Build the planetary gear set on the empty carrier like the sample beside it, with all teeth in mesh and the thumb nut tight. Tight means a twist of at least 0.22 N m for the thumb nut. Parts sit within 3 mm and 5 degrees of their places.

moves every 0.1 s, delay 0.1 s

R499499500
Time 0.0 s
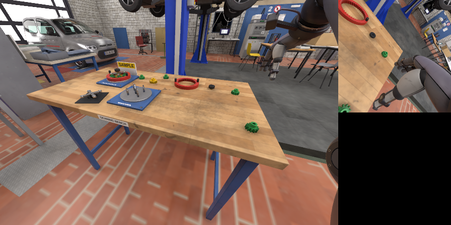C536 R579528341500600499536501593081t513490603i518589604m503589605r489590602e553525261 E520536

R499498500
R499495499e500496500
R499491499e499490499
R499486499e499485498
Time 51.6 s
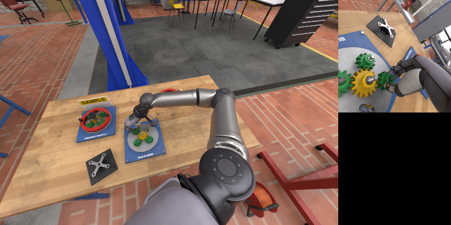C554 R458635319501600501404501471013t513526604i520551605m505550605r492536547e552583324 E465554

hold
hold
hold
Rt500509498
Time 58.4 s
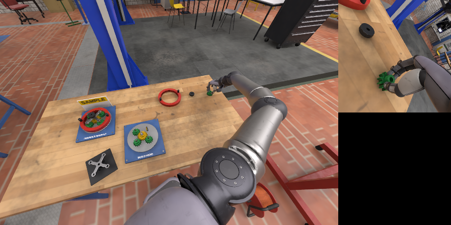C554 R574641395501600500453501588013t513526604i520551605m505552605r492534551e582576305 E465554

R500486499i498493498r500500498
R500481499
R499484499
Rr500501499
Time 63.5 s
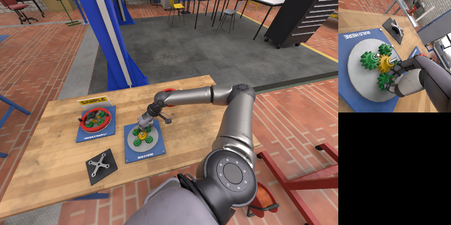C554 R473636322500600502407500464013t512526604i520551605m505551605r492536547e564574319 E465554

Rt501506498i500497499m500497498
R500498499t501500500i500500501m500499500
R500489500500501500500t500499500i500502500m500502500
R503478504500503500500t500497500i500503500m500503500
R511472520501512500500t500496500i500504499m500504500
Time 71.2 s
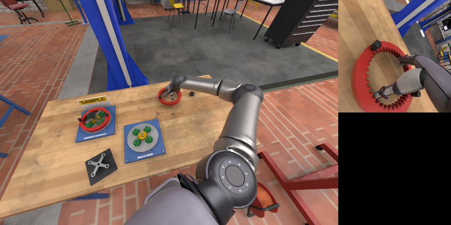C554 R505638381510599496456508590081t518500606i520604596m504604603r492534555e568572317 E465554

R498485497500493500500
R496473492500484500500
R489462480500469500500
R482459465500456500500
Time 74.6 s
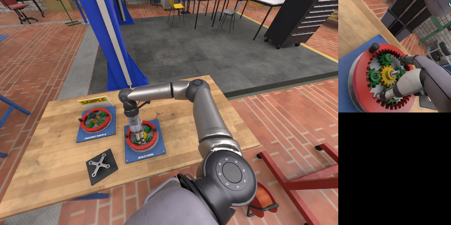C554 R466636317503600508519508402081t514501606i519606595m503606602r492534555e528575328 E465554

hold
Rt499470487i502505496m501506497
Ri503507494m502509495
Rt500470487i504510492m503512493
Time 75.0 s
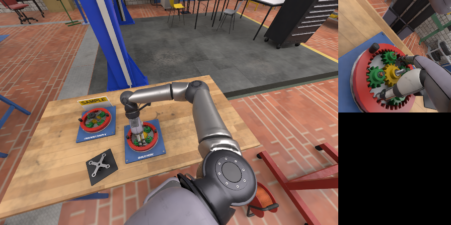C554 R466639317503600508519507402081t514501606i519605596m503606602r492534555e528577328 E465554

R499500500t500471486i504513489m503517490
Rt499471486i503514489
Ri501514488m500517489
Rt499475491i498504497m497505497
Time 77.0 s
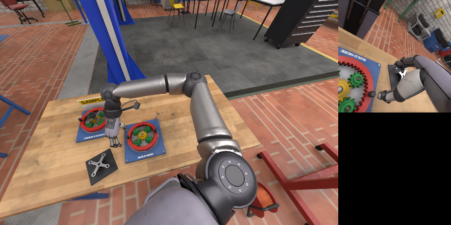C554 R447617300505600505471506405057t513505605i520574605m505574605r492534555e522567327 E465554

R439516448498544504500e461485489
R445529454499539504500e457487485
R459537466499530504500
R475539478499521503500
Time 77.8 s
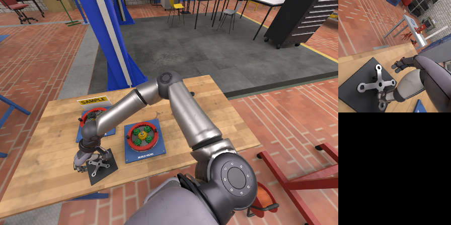C554 R421632278502600500416501446057t513505605i520574605m505574605r492534555e501562321 E465554

R500501499
hold
R500501499
R501507499501499500500
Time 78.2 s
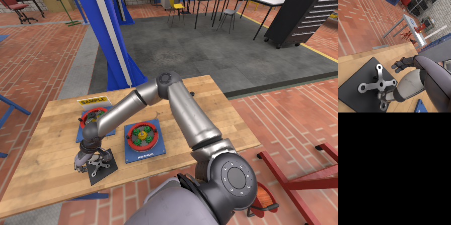C554 R421633278501600500416501446057t513505605i520574605m505574605r492534555e501562321 E465554

R502513499501498500500
R501518499500498500500
R500518499
R500515500
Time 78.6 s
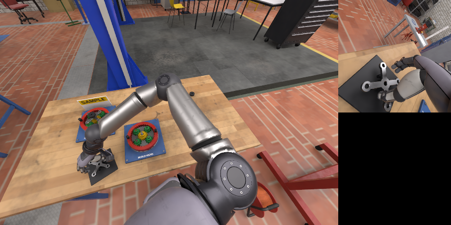C554 R421637278501600500417501445057t513505605i520574605m505574605r492534555e501563321 E465554

R500511500
hold
hold
R499501499
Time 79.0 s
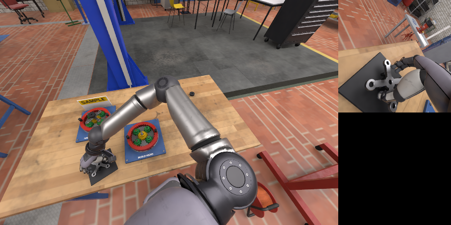C554 R421640278501600500417501445057t513505605i520574605m505574605r492534555e500566320 E465554

hold
R500500499
Rt500501500m500499500
Rt500509500i500491500m500491500
R500498500t500512500i500488500m500488500
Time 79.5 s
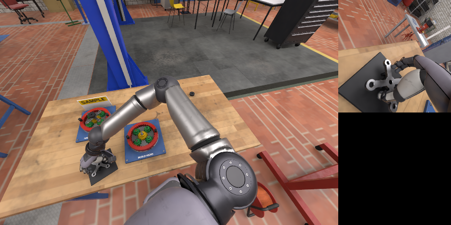C554 R421641278501600500417501445057t513505605i520574605m505574605r492534555e500566320 E465554

Rt500512500i500489500m500488500
Rt500510500i500488500m500488500
R500499499t500509500i500494500m500495500
Rt500497500i500494500m500495500
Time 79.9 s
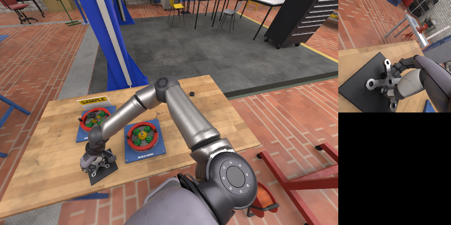C554 R421640278501600500417501445032t513517605i520562606m505561605r492534555e500566320 E465554

Rt500502499i499497499m500499499
Rt501508497i499495498m500496498r500501498
Rt502517496i499493498m500495498r500500497
Rm499494498
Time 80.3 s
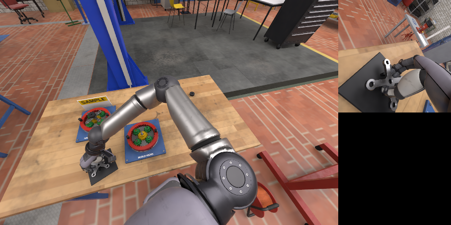C554 R421640278501600500417501445028t512518604i520558605m506558605r492534555e500566320 E465554

R500498499t501514497i499492499m499493498r500500498
R500495499m499492498r500500498
R500490499r500500498e503498501
R500484500t500509498i500495498m500495498r500500498e505495502
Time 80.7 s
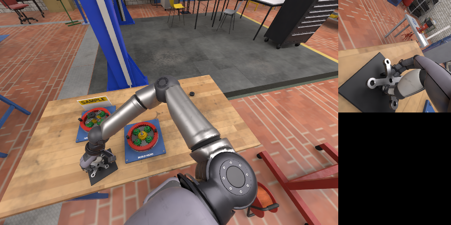C554 R421640278501600500417501445025t513520604i519558605m505557605r492534552e500565320 E465554

R500485500r500500498e505495502
R500489499r500500498
Ri500495499m499496499r500501498
hold
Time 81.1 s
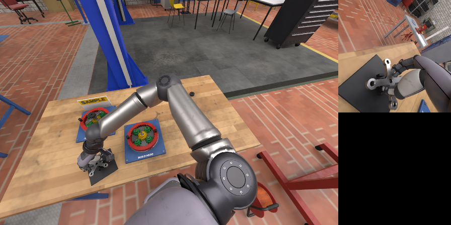C554 R421636278501600500417501445025t513519604i519557605m506557605r492534549e501564321 E465554

hold
hold
Rm500495498r499501499
hold
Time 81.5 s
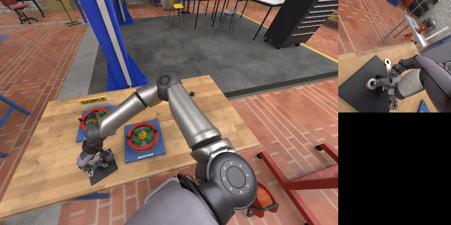C554 R421636278501600500417501445026t512519604i519558605m505558605r492535548e501564321 E465554

R501500500
hold
hold
hold
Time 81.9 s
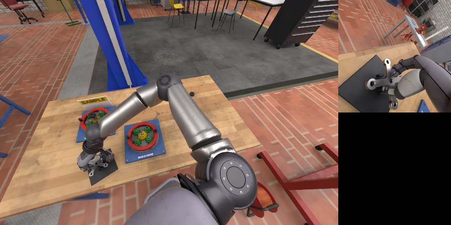C554 R421636278501600500417501445025t512519604i519558605m506557605r491536547e501564321 E465554

R501498499
R502490500500501500500
R507480504500503500500
R520471514500506500500
R535467526500509500500e547477512
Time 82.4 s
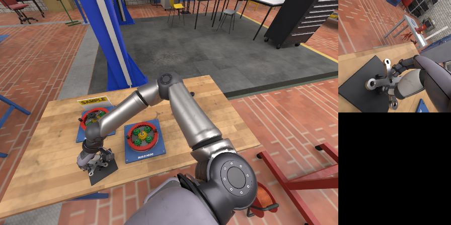C554 R422633278501600500416501446025t512519604i519558605m506557605r491536547e503562321 E465554

R550472538501512500500e565481513
R560481546500515500500t500511497m499494498e578487511
R565490550500517500500t500513497i500494499e584495506
R567496550500517500500t500514497i500493499m499493498e586503500
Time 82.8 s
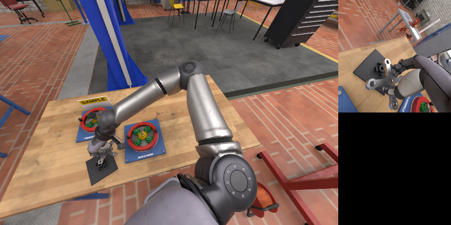C554 R436624289501600501410501457025t512519604i519558605m506557605r491536547e521555325 E465554

R565501547500516499500e582510493
R560505542500514499500t501514497e575515488
R547509533500510499500
R534511524500507499500
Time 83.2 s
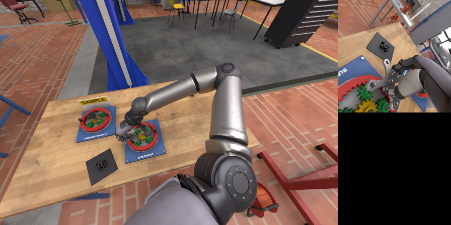C554 R457624305500600500403500474025t511520604i520557605m505557605r491536547e549558324 E465554

R519509514
Rt501509498i500496499m500495498
hold
hold
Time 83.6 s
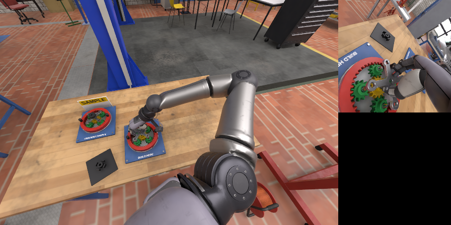C554 R466627312501600500402501480025t511520604i520557605m505557605r491536547e559562321 E465554

hold
R500500501500501500500
R499501501500502500500
R499503501
R499504500500502500500
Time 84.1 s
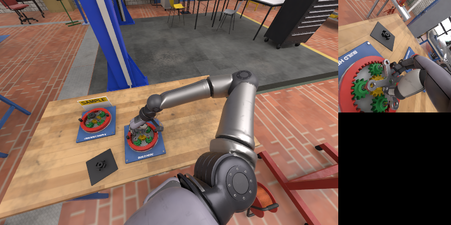C554 R467628312501600500402501481025t512519604i520557605m506557605r491536547e559562321 E465554

R499506499
R499506499
R499505499t502510498
hold
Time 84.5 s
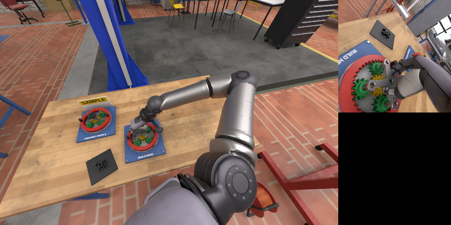C554 R466629312501600500402501483025t512519604i520557605m506557605r491536547e558562321 E465554

hold
hold
R500504499500499500500
R500508499500498500500
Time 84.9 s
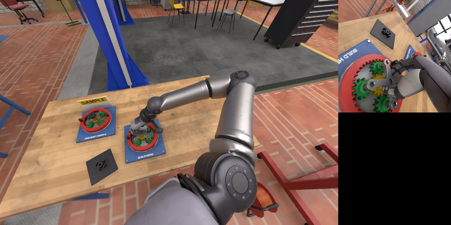C554 R466630312501600500402501483025t512519604i520557605m506557605r491536547e558562321 E465554

R499512499
R499512499
R499509499
hold
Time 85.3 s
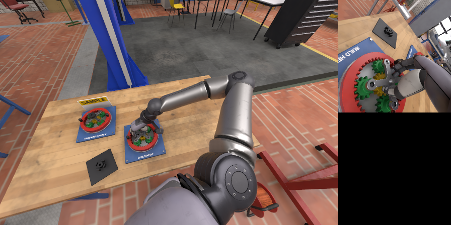C554 R466634312501600500402501481025t512519604i520557605m506557605r491536547e557563322 E465554

R500501499
Rt501512498i500495499m499495499
Rt502513497i500494499
Rt502515496i500493498m499494498
Rt501507498i500497499m500497499
R499500499t500499500i499500500m500500499
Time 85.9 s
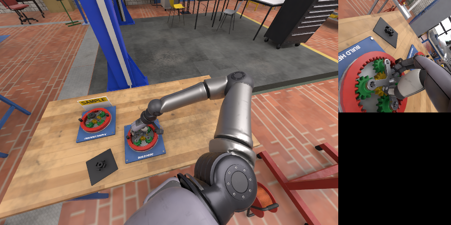C554 R466634313501600500402501481025t512519604i520557605m505557605r491536547e557563322 E465554

R499494498t500498500i500502500m500501500
R499484498t500497500i500503500m500503500
R505474506500502500500t500497500i500504500m500504500
R518468520500504500500t500492500i500509500m500509500r500499502
R534470537500508499500t500486500i500515500m500515500r500499504e542510479
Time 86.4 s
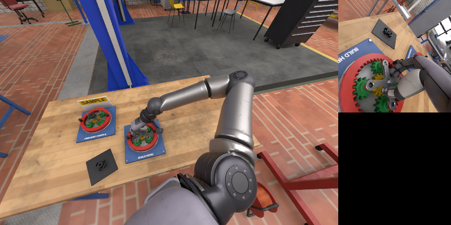C554 R467630313501600500402501481031t512516604i520560605m506560605r491536547e558562321 E465554

R548477551500511500500t500489500r501498505
R556485559500513500500m500509500r501499505
R559492563500515500500r500499504
R560496564500517499500r500500503
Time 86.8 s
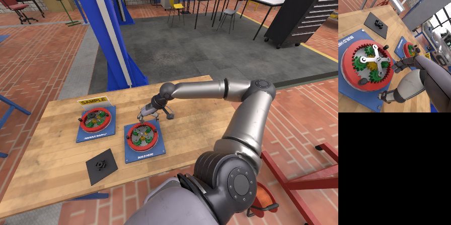C554 R480622328501600500400501492057t512504604i520574605m506574605r492534552e573566313 E465554

R561499564500518499500
R562500564500519499500
R562500565501519499500
R561499566501520499500
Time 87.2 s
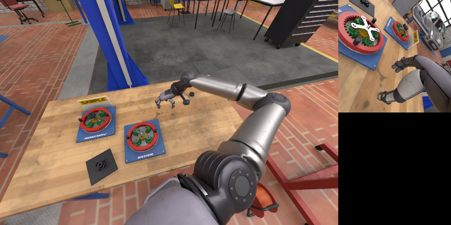C554 R500621349500600499401501512059t512504604i520575605m506575605r492534555e582572305 E465554

R561499565501519499500
R560500564501519499500
R559504564500517499500
R556513562500516499500
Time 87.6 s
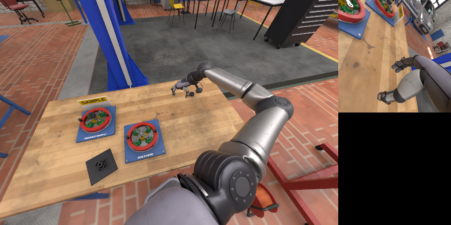C554 R521621370500600499406501533059t512504604i520575605m506575605r492534555e583573304 E465554

R551524558501514499500
R541532546502511499500
R527534529502508499500
R515529514501505499500
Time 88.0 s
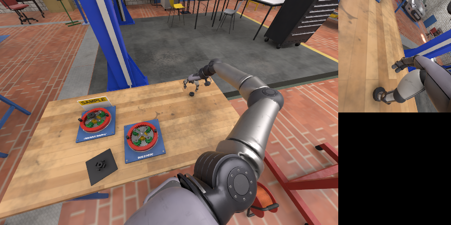C554 R538628389500600498412501548059t512504604i520575605m506575605r492534555e576570310 E465554

R506518505501503499500
hold
hold
hold
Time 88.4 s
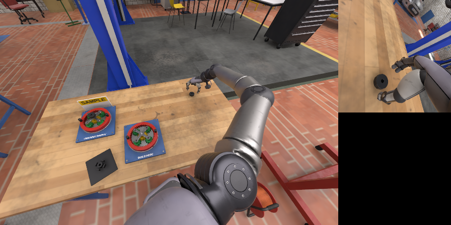C554 R542635393501600499415501552059t512504604i520575605m506575605r492534555e573571313 E465554

hold
hold
hold
R498498499
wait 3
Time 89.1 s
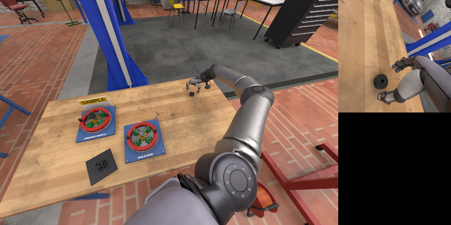C554 R542635393501600499415501552059t512504604i520575605m506575605r492534555e573571313 E465554

R498506498t501506500i500496500m500496500
R497513496t501513500i500488500m500488500
R497518495t500513500i500488500
R499518495t500512500i500488500m500488500
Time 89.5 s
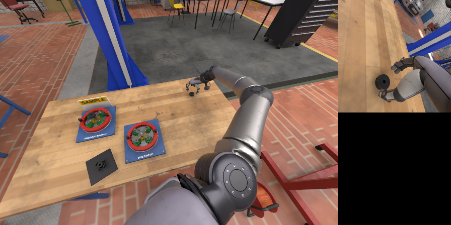C554 R541638392501600499415501552045t513511604i520568605m506569605r492534555e573571313 E465554

R499515497t499500500i500499500m499500500
R500511498t500505500i500498500m499498500
Rt500502500i500496500m500495500
Rm500495500
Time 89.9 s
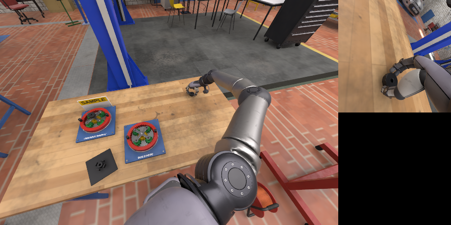C554 R541643392501600499415501552033t512517604i520562605m505563605r492534555e572572314 E465554

Rt500503500m500498500
Rt501506499
Rt501512498i500497499m500497499r500500498
Rt501516496i499495498m500494498
Rt500509498i499496499m500495498r500500497
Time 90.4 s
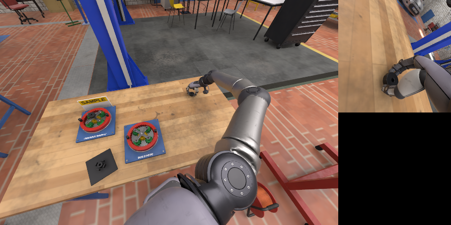C554 R541643392501600499415501552028t513520604i520559606m505561605r492534555e572573314 E465554

Rt500510498i499494499m500493498
Rr500500498
Rr500500498
R500496499
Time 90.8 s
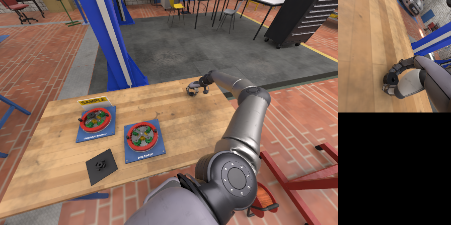C554 R541643392501600499415501552027t513520604i520558605m505561605r492534552e572573314 E465554

R500492498i500495499r500500498
R500486498
R500482498r500501498
R499485499
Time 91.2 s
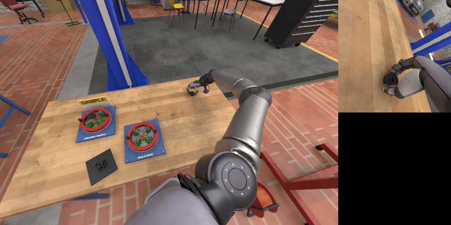C554 R542641391501600499415501552027t512520604i520558605m505560605r492534550e573572313 E465554

R499491499
Ri499496499r500501499
hold
hold
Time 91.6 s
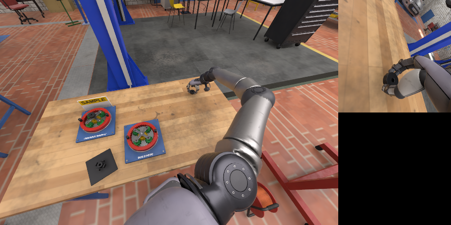C554 R542638391501600499415501552027t512520604i520558605m505560605r492535548e574571313 E465554

R498488498500496500500
R496476495500491500500
R487462486500481500500
R477456474500471500500e505495496
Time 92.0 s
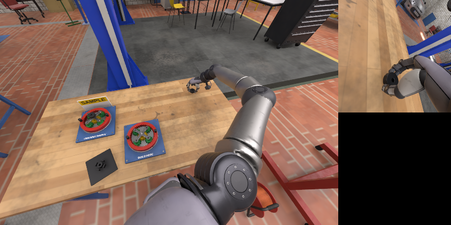C554 R541634391501600499412501547027t512520604i520558605m505560605r492536548e574571312 E465554

R464459461500459500500t501512497r500501499e502496498
R454468451500450500500t501514497i499494499m500493498
R446480443500442500500t502515496m500492498
R441488438500437500500t502516496i499493498
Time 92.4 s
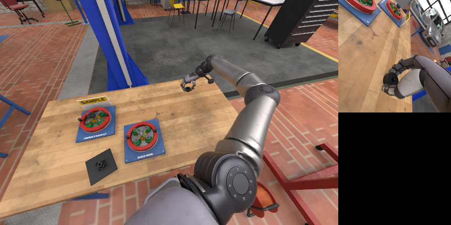C554 R529621379501600500400501503026t512520604i520558605m505560605r492536547e575568312 E465554

R441494436499434500500
R443498436499432500500t501515496
R444500437499431500500
R444500438499431500500
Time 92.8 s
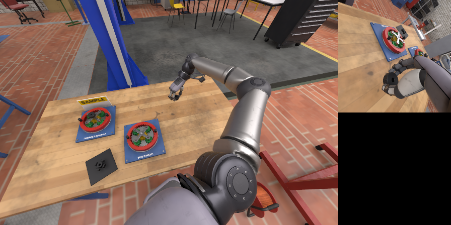C554 R510619359501600502425502434026t513520604i520558605m506560605r492537547e568565316 E465554

R443500438499432500500e448490522
R443500438499433500500e442491519
R443501437499436500500e438492516
R444501436499440500500e435492511
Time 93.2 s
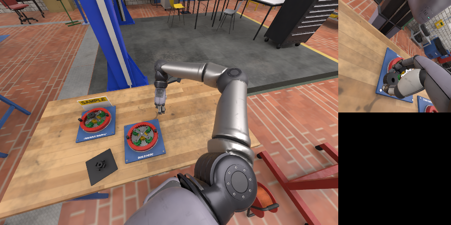C554 R491619340500600502494502400026t513520604i520558605m506560605r492537547e552561323 E465554

R446502438499448500500e434493507
R449504443500456500500e436496502
R459507454500468500500
R469510467500478500500
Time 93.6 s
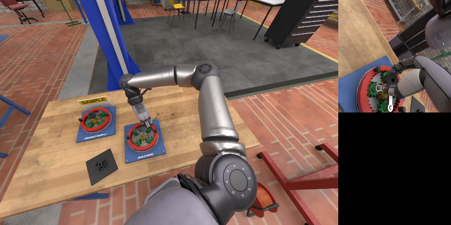C554 R473621320500600501551501414026t513520604i520558605m506560605r492537547e531559327 E465554

R482508480
hold
Rt500511497i500496499m499494498
hold
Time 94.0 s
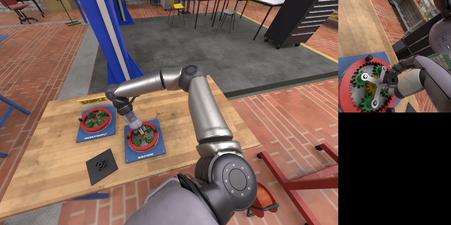C554 R467623314500600501562501422026t513520604i520558605m505560605r492537547e520559326 E465554

hold
Rm500494498
hold
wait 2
R501501500
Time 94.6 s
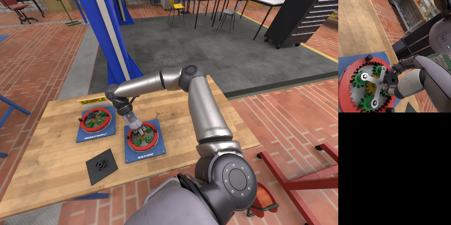C554 R467623314500600501562501422026t513520604i520558605m505560605r492537547e520559326 E465554

R501503501
R501506501
R500508500
R499510499
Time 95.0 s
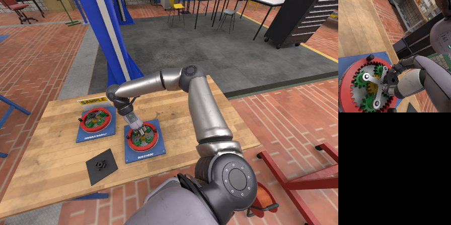C554 R467625314500600501562501422026t513520604i520558605m505560605r492537547e520560326 E465554

R499511499
hold
R499504499
Rm500493498
